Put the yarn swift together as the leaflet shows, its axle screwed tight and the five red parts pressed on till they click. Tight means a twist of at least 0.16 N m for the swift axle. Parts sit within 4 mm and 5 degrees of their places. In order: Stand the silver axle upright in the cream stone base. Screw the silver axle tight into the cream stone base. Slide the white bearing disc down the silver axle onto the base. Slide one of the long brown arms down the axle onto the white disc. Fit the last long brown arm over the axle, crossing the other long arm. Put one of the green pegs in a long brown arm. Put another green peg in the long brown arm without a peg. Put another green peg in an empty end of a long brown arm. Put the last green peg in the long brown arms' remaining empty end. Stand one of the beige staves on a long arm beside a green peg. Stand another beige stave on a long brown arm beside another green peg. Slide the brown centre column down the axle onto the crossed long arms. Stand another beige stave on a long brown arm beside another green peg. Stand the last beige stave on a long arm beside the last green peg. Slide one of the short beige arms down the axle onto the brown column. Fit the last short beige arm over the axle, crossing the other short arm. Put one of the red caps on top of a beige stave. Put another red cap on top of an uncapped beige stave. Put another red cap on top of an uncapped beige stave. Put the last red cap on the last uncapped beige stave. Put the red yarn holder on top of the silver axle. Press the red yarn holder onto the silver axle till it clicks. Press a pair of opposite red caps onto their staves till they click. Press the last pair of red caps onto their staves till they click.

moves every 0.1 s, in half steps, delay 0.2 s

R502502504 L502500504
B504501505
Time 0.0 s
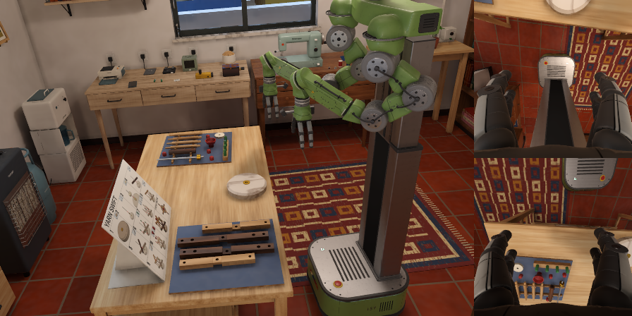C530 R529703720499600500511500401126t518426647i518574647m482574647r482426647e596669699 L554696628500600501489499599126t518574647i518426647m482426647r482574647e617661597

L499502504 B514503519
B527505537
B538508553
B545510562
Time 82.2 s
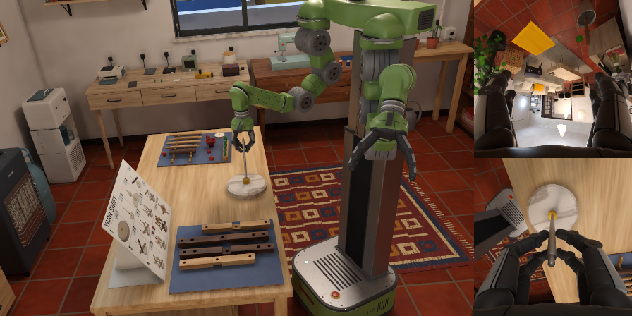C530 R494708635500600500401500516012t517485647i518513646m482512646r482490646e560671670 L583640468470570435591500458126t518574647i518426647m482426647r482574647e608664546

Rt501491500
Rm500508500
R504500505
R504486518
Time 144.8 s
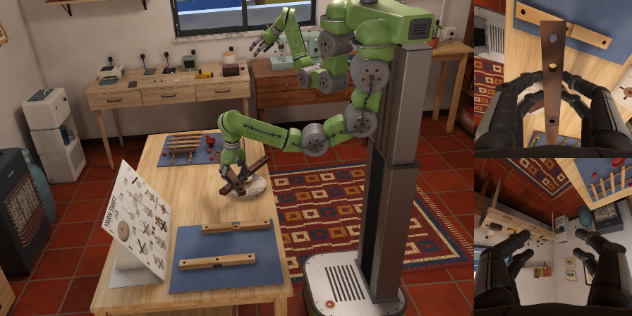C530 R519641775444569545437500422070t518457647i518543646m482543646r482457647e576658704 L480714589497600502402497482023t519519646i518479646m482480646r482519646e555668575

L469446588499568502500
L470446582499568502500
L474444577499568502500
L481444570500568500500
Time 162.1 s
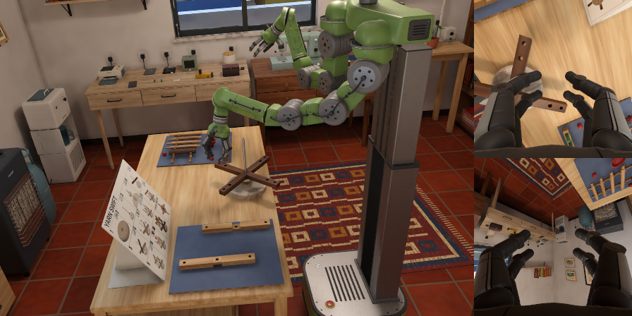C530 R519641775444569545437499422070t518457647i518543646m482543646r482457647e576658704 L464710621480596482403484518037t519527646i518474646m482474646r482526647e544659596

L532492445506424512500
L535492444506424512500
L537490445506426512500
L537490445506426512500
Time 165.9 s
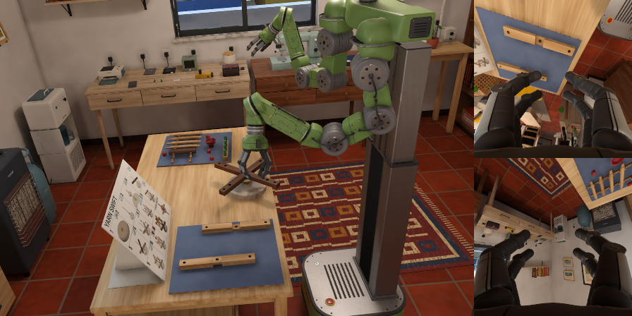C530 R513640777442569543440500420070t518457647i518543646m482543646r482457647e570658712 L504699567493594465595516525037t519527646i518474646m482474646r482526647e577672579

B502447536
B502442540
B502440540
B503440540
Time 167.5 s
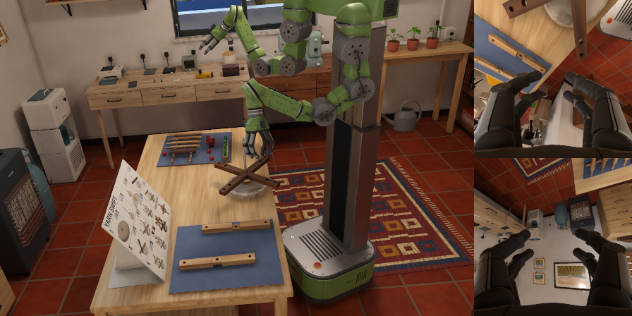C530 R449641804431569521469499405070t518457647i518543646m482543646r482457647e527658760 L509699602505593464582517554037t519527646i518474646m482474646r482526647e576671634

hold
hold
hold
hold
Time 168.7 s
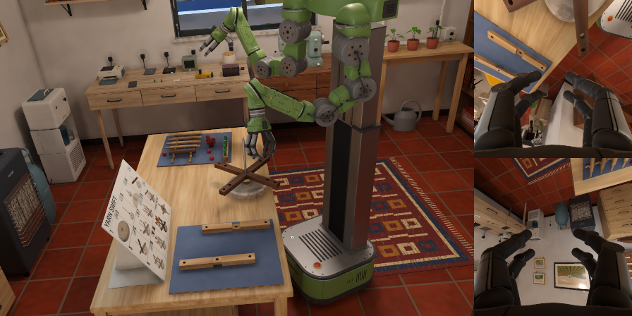C530 R451645799432569525468502405057t518464647i518537646m482537646r482464647e530664754 L513696596504593464583516553037t519527646i518474646m482474646r482526647e579669633

R524590409528538488500t500504499i500494499m500494499r500506499 L543448396496518499500e508480471
R509590405521540491500t500513496i500482495m500482495r500519495 L539446390494520498500e497486463
R496588406510536490500t500502500i500497500m500497500r500503500 L538442392494520498500e490484459
R488588410497532490500t500506499i500492498m500492498r500508498 L545440399492522497500e492480457
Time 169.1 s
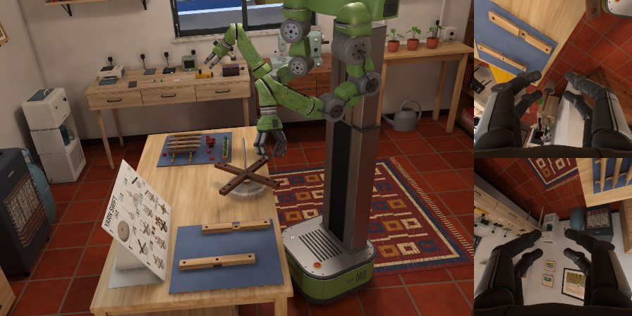C530 R457663781448567553446522419029t518477645i518522645m482522645r482478645e540678735 L523685572499592462589518541037t519527646i518474646m482474646r482526647e583664629

R489594413490528493500t500496502i500505502m500505502r500494502 L555438406491524496500
R495596418485522494500i500504502m500504502 L564438411489526495500
R503598424479516495500t500497501i500505502m500505502 L569438414489526495500
R513600428476510495500 L574436415487526493500
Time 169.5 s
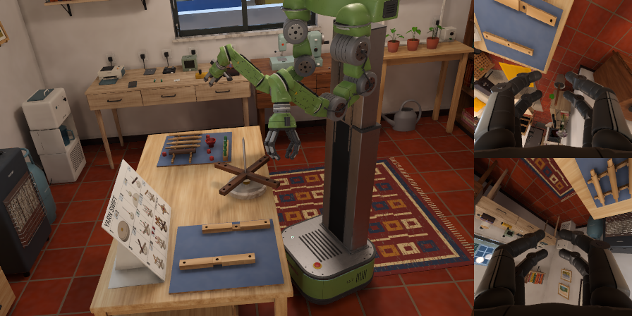C530 R455679764462571559433523430024t518479646i518519645m482519645r482481645e542680728 L531674553495591458595517526037t519527646i518474646m482474646r482526647e583659622

R521604434474506496500 L578436416486528492500
R530606441471502496500 L584444420484530491500
R535608448470498498500 L589450424481532492500
R536608457472496497500 L596454428476536492500
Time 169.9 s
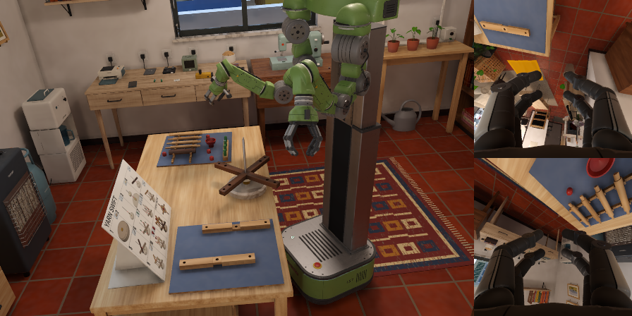C530 R459703746469582547428512432029t518478646i518522646m482522646r482478646e548684727 L549659532489587452599513502037t519527646i518474646m482474646r482526647e586655614

R534608463475496497500 L601458432472538495500
R526598474481498499500 L601462435470536493500
R515586486488498499500 L600462436470534493500
R506568495 L590466439475528497500
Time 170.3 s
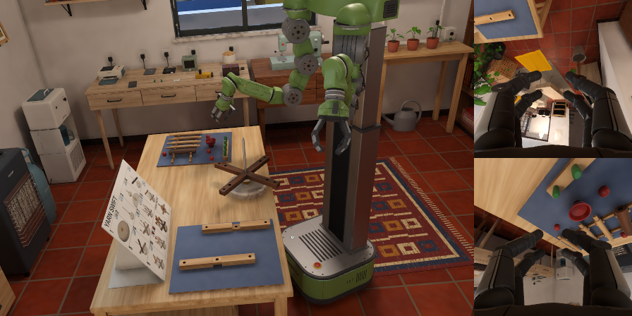C530 R465722738470589533429502429029t518478646i518522646m482522646r482478646e559689727 L566651517480579443597508477037t519527646i518474646m482474646r482526647e593656608

R503550500 L577470444480522498500
R500526503497500500500 L556476456487512498500
L537480470494506498500
L517488487
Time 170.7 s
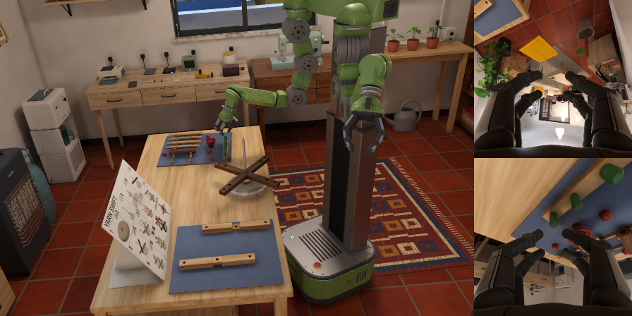C530 R467735736470590531430501429029t518478646i518522646m482522646r482478646e561690728 L583644503470570435591500458037t519527646i518474646m482474646r482526647e601655600

hold
Re504488501
hold
hold
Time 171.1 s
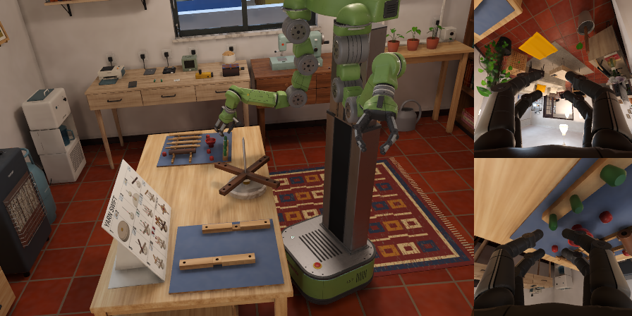C530 R466735736470591530430500429029t518478646i518522646m482522646r482478646e561689728 L587642500470570435590499457037t519527646i518474646m482474646r482526647e602653597

L502502504
hold
hold
L500502507
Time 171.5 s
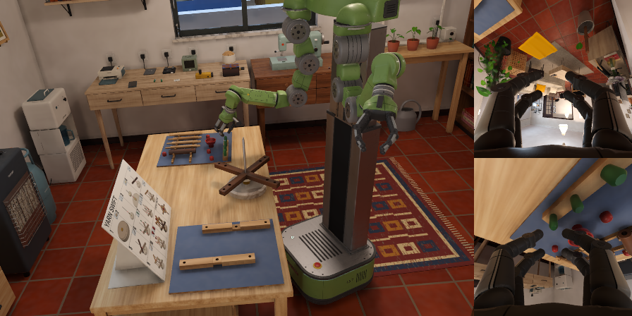C530 R466735736470591530430500429029t518478646i518522646m482522646r482478646e561689728 L587642500470570435590499457037t519527646i518474646m482474646r482526647e602653597

R500504503 L497502510
hold
hold
L501502506
R499502502
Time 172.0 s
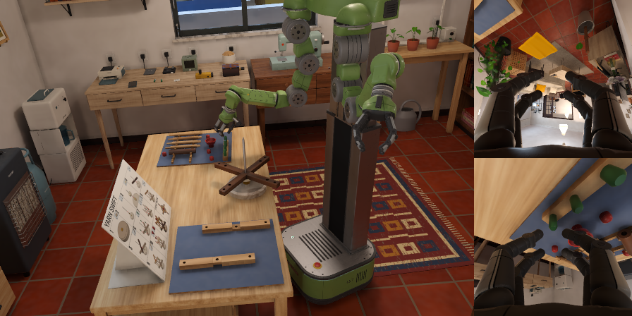C530 R466735736470591530430500429029t518478646i518522646m482522646r482478646e561689728 L586642501470570435590499457037t519527646i518474646m482474646r482526647e602654598

hold
R499510504
R497522508
R495530506
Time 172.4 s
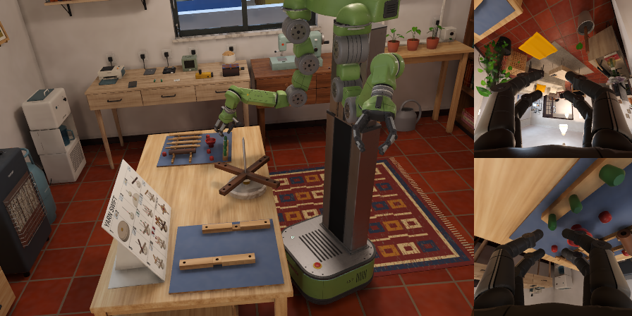C530 R466736736470591530430500429029t518478646i518522646m482522646r482478646e561689728 L586642500470570435590499457037t519527646i518474646m482474646r482526647e602654598

R496532505500498500500
R499530504
R499526504
R499518504
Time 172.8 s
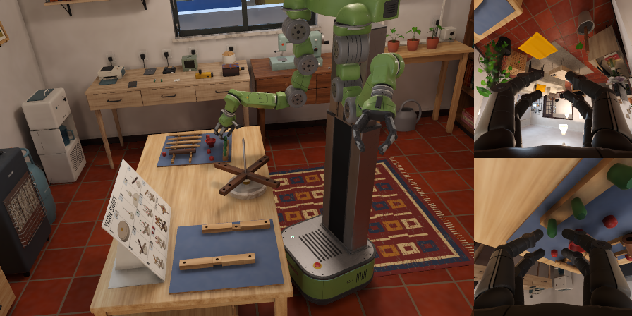C530 R465741737470591530430500429029t518478646i518522646m482522646r482478646e561690728 L586642501470570435590499457037t519527646i518474646m482474646r482526647e602654598

hold
hold
hold
R503502502
R504502501
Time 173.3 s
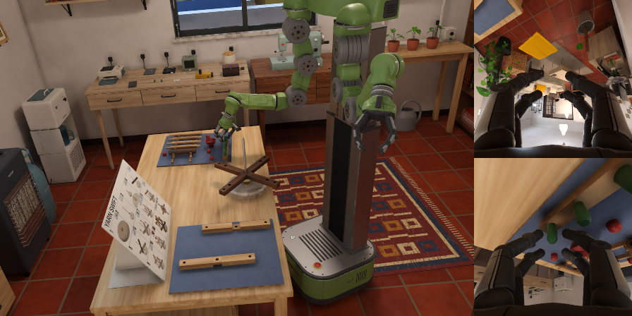C530 R465743737469590530430500429029t518478646i518522646m482522646r482478646e561690728 L586642500470570435590499457037t519527646i518474646m482474646r482526647e602654598

hold
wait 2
Rt500504500i500495500m500495500r500504500
hold
Rt500504500r500504500
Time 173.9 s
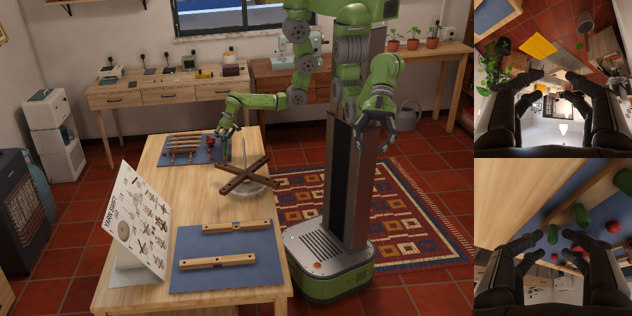C530 R466743737469590530430500428029t518478646i518522646m482522646r482478646e561690728 L586642500470570435590499457037t519527646i518474646m482474646r482526647e602654598

Rt500504500i500495500m500495500r500504500
Rt500504500i500495500m500495500r500504500
Rt500504500i500495500m500495500r500504500
Rt500504500i500495500m500495500r500504500
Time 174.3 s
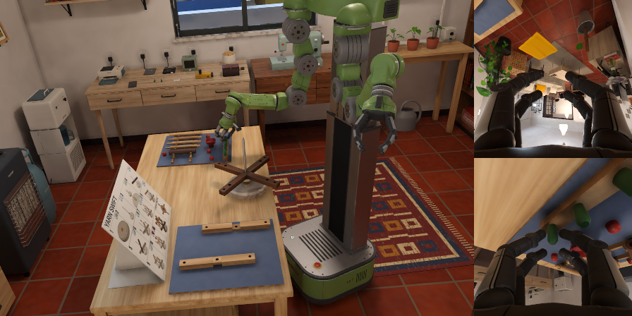C530 R466743737469590530430500428015t518484646i518515647m482515647r482483646e561690728 L586642500470570435590499457037t519527646i518474646m482474646r482526647e602654598

Rt500499500i500500499r500504500
Rt500499500i500500499r500504500
Rt500504499i500494498m500497499r500503499
Rt500508498i500489497m500492497r500506497
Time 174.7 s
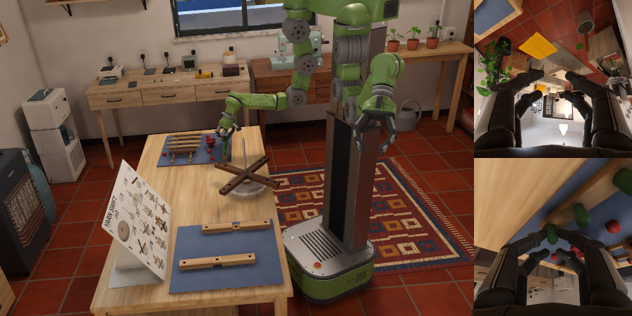C530 R466743737469590530430500428014t518484647i518515647m482511647r482487646e561690728 L586642500470570435590499457037t519527646i518474646m482474646r482526647e602654598

Rt500509497i500488496m500491496r500507496
Ri500488496
R502496504t500508497
R502484504r500504499
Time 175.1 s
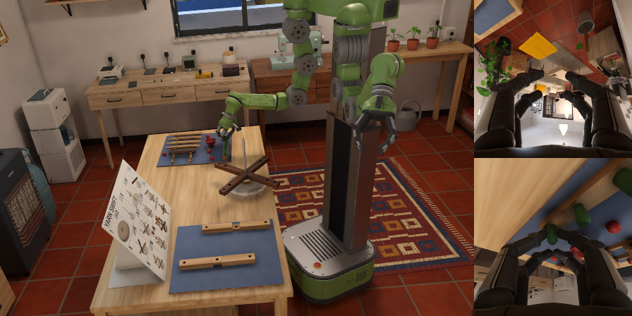C530 R466743737469590530430500428011t518486647i518513647m482505644r482492644e561690728 L586642500470570435590499457037t519527646i518474646m482474646r482526647e602654598

R499472504
R496466505
R499474504500500500500
hold
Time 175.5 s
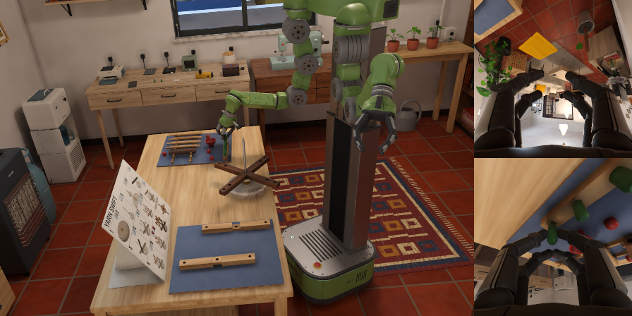C530 R466739737469590530430500428011t518486647i518513647m482505644r482492644e561689728 L586642500470570435590499457037t519527646i518474646m482474646r482526647e602654598

hold
hold
hold
R500482500
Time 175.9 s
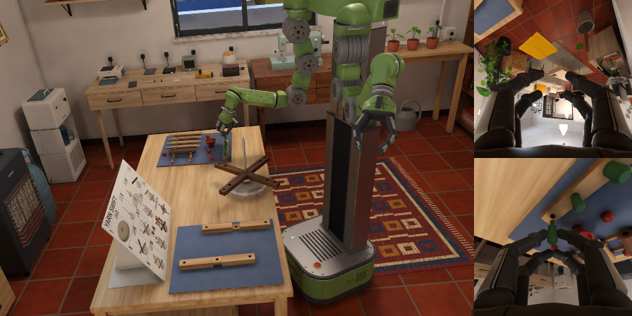C530 R465736737469590530430500428011t518486647i518513647m482505644r482492644e561689728 L586642500470570435590499457037t519527646i518474646m482474646r482526647e602654598

R500460493500498500500
R501448474502494501500
R502448450502490501500
R501456417502488501500
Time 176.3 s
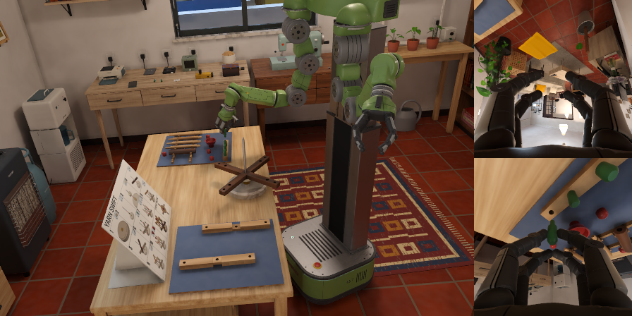C530 R466727733468590530432500426011t518486647i518513647m482505644r482492644e560688728 L586642501470570435590499457037t519527646i518474646m482474646r482526647e602654598

R497468392502486501500
R498480380503484500500
R497486377503484500500
R500486377500482500500
